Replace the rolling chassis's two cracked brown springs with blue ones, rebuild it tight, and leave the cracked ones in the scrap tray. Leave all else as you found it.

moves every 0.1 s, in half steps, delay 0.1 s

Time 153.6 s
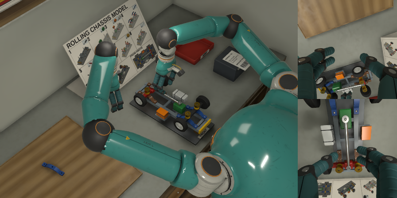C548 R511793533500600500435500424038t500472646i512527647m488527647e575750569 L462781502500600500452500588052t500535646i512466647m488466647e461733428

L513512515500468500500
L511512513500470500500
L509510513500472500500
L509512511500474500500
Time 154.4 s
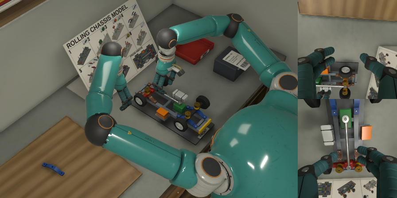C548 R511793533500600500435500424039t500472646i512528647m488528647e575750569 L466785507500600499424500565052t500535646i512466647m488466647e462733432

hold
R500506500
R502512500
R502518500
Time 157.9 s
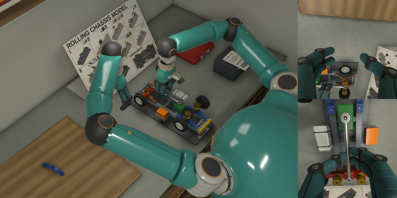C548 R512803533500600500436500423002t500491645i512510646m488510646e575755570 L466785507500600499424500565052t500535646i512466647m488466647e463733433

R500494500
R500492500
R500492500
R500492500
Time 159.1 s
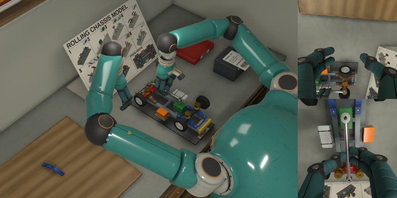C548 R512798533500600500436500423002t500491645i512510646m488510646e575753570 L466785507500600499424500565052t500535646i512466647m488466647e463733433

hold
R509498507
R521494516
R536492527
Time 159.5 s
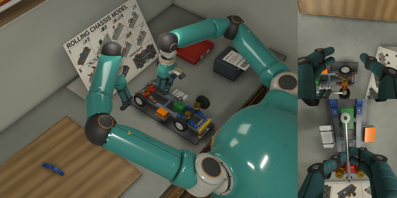C548 R513797534500600500436500423002t500491645i512510646m488510646e576753570 L466785507500600499424500565052t500535646i512466647m488466647e463733433

R547492536e556492523
R555492540e564492523
R559494539e568496522
R563504537e574500522 L504502506
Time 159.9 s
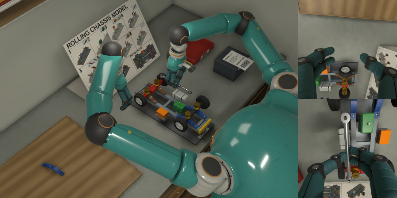C548 R524795541500600500436500423002t500491645i512510646m488510646e587752575 L466785507500600500424500565052t500535646i512466647m488466647e463732433

R565514535 L509506511
R565512531 L518500523
R566518527 L526508528
R568518524 L533510533
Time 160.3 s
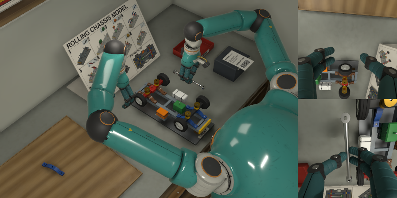C548 R538798549500600500436500423002t500491645i512510646m488510646e603752579 L469786510500600499424500565052t500535646i512466647m488466647e463732435

R566518523 L533508537
R560522521 L535506539
R554530520 L537506539
R537542513 L537508539
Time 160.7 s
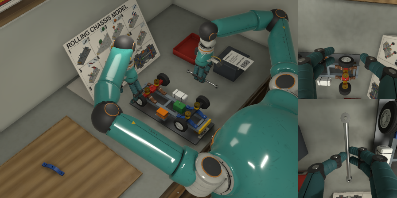C548 R551803554500600500436500423002t500491645i512510646m488510646e619753580 L476788518500600499424500565052t500535646i512466647m488466647e466733444

R521550506 L535510539
R508558503 L533508539
R502562504 L533506539502498500500
R500556500e500516502 L536506541
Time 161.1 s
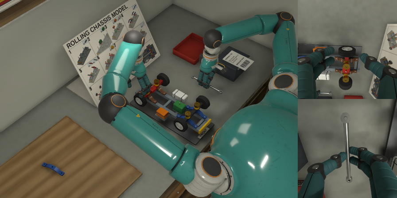C548 R555814555500600500436500423002t500491645i512510646m488510646e626756580 L484789527500600499424500564052t500535646i512466647m488466647e470734453

R500546498 L533508539
R500534498 L529508536
R500526498 L524510528
R498514500 L520504522
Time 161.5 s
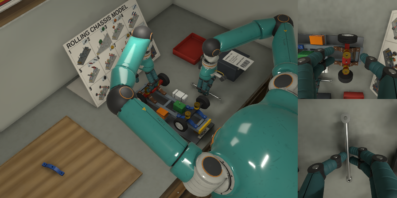C548 R555824555500600500436500423002t500491645i512510646m488510646e626760580 L491791535500600500423500564052t500535646i512466647m488466647e476735461

R500508500 L515502515
R500506500 L507500507
R500504500t500518491i500484493m500484493 L502500502
hold
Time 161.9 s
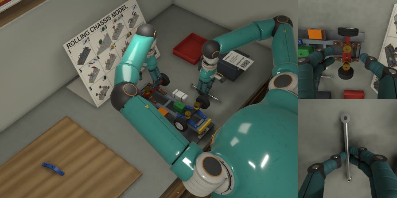C548 R555826555500600500436500423002t500491645i512510646m488510646e625761580 L493792538500600500423500564052t500535646i512466647m488466647e478735465

hold
R500502500 L500500500
hold
R500502500
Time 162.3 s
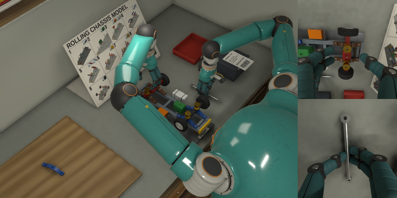C548 R555826555500600500436500423002t500491645i512510646m488510646e625761580 L493792538500600500423500564052t500535646i512466647m488466647e478735465

hold
hold
Rt500514493i500488495m500488495 L500504500
Rt500505498i500496498m500496498 L500506500
Rt500499500i500501500m500501500 L498510500
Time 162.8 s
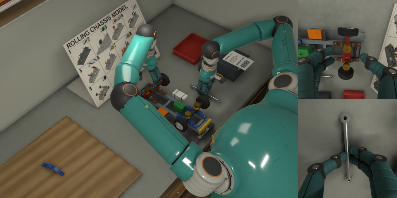C548 R555826555500600500436500423002t500491645i512510646m488510646e625761580 L493792538500600500423500564052t500535646i512466647m488466647e478735465

Rt500498500i500502500m500502500 L498512500
Rt500497500i500503500m500503500 L498516500
Rt500496500i500504500m500504500 L500516502
R502494500t500487500i500512500m500512500 L500518500
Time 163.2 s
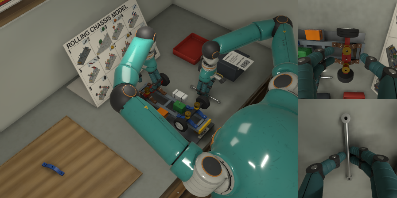C548 R555826555500600500436500423008t500488645i512513646m488513646e625761580 L493795538500600500423500564052t500535646i512466647m488466647e478737465

R502488502 L500516500
R500480500t500491500 L498516500
R500472500 L498518500
R498468502 L500518500
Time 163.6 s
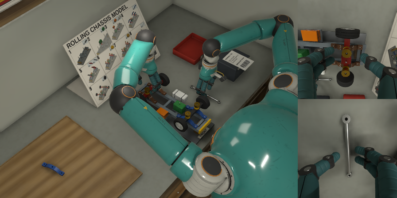C548 R555823555500600500436500423031t500476645i512523646m488523646e626760580 L493799538500600500423500564052t500535646i512466647m488466647e477738465

R497466506500498500500t500499500 L500516500
R491460513500492500500 L500512500
R483456517500484500500 L500508500
R476454522498474500500 L500504500
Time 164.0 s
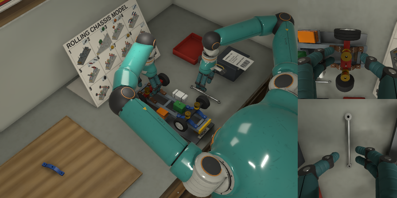C548 R554815557500600500439500421032t500474645i512524646m488524646e626757580 L493802538500600500423500564052t500535646i512466647m488466647e477740465

R470454529500468500500
R467452535500466500500
R467454535500466500500
R471454535500468500500
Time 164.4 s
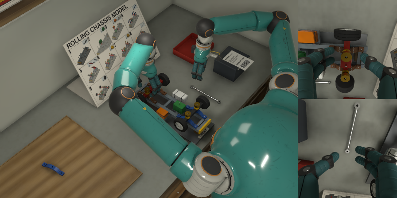C548 R548804564500600499460499409033t500474645i512524646m488524646e621755580 L493802538500600500423500564052t500535646i512466647m488466647e476740465

R474458530502470500500
R480468524502476500500
R485478517500484500500
R493488511500492500500
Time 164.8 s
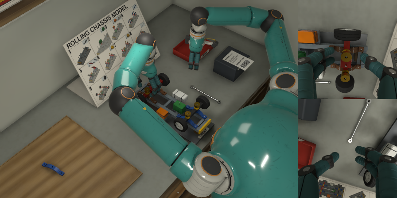C548 R542796569500600500479500402033t500474645i512524646m488524646e615754580 L493802538500600500423500564052t500535646i512466647m488466647e476740465

hold
hold
hold
Lt500494500i500505500m500505500
hold
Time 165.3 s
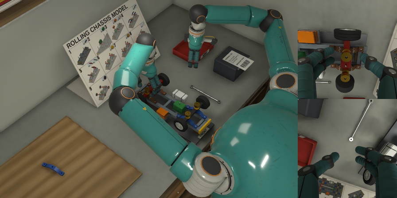C548 R542795570500600500481500402033t500474645i512524646m488524646e614754580 L493802538500600500423500564052t500535646i512466647m488466647e476740465

Lt500494500i500505500m500505500
Lt500494500i500505500m500505500
Lt500494500i500505500m500505500
Lt500494500i500505500m500505500
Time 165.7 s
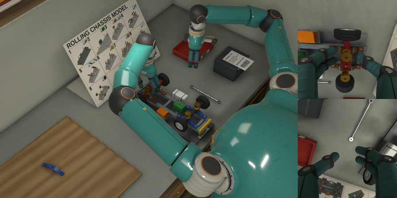C548 R542795570500600500481500402033t500474645i512524646m488524646e614753580 L493802538500600500423500564038t500527646i512472647m488472647e476740465

Lt500494500i500505500m500505500
Lt500494500i500505500m500505500
Lt500494500i500505500m500505500
Lt500494500i500505500m500505500
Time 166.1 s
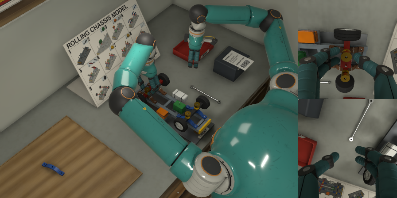C548 R542795570500600500481500402033t500474645i512524646m488524646e614754580 L493802538500600500423500564025t500520646i512478647m488478647e476740465

Lt500494500i500505500m500505500
Lt500499499i500505500m500505500
Li500505500m500505500
Lt500500499i500505500m500501500
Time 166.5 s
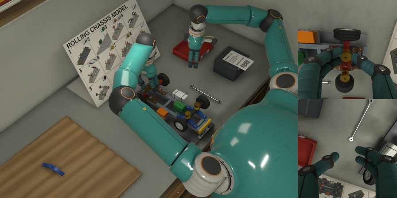C548 R542795570500600500481500402033t500474645i512524646m488524646e614753580 L493802538500600500423500564017t500517646i512483647m488482647e476740465

Li500506500
Lt500495499i500502499m500504499
Lt500489496i500506497m500509497
hold
Lt500489496i500507497
Lt500488495i500508497m500509497
L500498500
L500496500m500510496
L500494500t500488495
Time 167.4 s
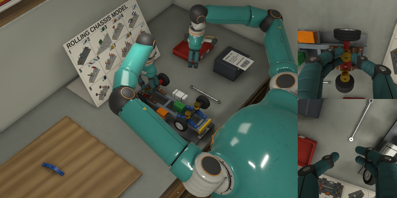C548 R542795570500600500481500402033t500474645i512524646m488524646e614754580 L493802538500600500423500564013t500516645i512486646m488484647e476740465

L500492500i500509497
L500492500t500486494i500510496m500511496
L500490500t500485493i500511495m500513495
L500488500
hold
Li500510496
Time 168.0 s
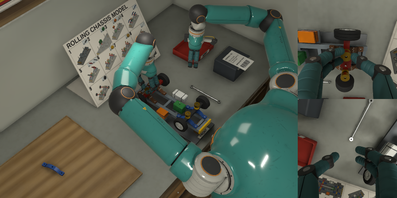C548 R542795570500600500481500402033t500474645i512524646m488524646e614754580 L493801538500600500423500564012t500515645i512487646m488485647e477740465

Lt500490496
Lt500492496
Lt500491496i500509496
Lt500493497i500507497m500508497
L500502498t500503500i500500499m500500499
Lt500513503i500491501m500492501
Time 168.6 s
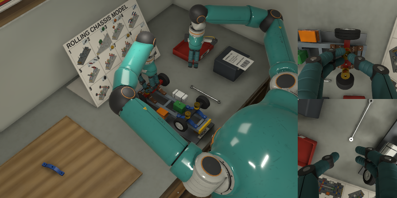C548 R542795570500600500481500402033t500474645i512524646m488524646e614753580 L493800538500600500423500564004t500509643i512488645m488487646e477739465

Lt500516503i500487501m500488501
L500504500t500517503m500488501
L500506500t500508501m500493500
L500506500m500498500
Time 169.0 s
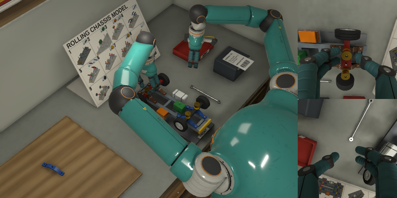C548 R542795570500600500481500402033t500474645i512524646m488524646e614754580 L493801538500600500423500564031t500525646i512477646m488477647e477740465

L500506500
L500506500t500499500
hold
hold
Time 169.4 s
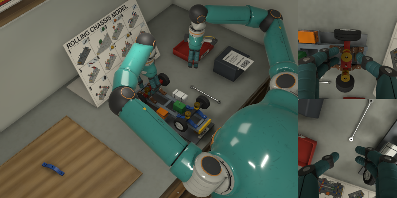C548 R542795570500600500481500402033t500474645i512524646m488524646e614754580 L493802538500600500423500564034t500526646i512475646m488476647e476740465

hold
Lt500495500i500504500m500505500
hold
Lt500495500i500504500m500505500
Lt500495500i500504500m500505500
Lt500495500i500504500m500505500
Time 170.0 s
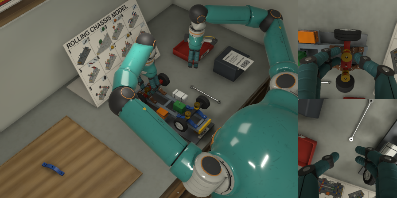C548 R542795570500600500481500402033t500474645i512524646m488524646e614754580 L493802538500600500423500564025t500521646i512479646m488480647e476740465

Lt500495500i500504500m500505500
Lt500499500i500504500m500505500
Li500504501m500500499
Li500504500m500500499
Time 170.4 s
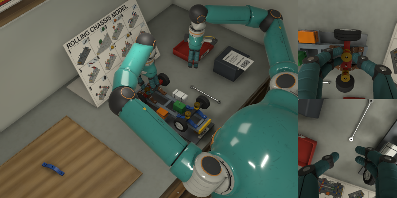C548 R542795570500600500481500402033t500474645i512524646m488524646e614753580 L493802538500600500423500564017t500518646i512483646m488484647e476740465

Li500505500
Li500506500
Lt500490497i500506498m500506498
Lt500482492i500512494m500513495
L500500500500494500500t500485493i500510495m500511496
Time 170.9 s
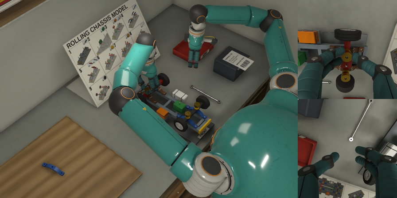C548 R542795570500600500481500402033t500474645i512524646m488524646e614754580 L493802538500600500423500564014t500517646i512487647m488484646e476740465

L502500500500484500500t500485493i500511495m500511496
L502498500500476500500t500483493i500512495m500513496
L502498500500474500500t500482492i500513494m500514495
L502498500500474500500e504488500
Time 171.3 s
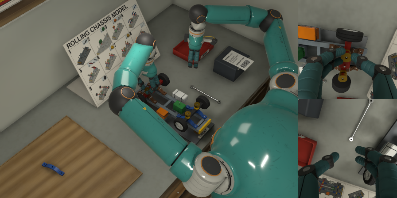C548 R542795570500600500481500402033t500474645i512524646m488524646e614754580 L493802538500600500415500553012t500515645i512488646m488484646e476740465

Re502494500 L502498500500474500500t500481491i500513494m500516494
L502498502500466500500t500478490i500514494m500518493
L502498502500454500500
L504498502500446500500t500478489
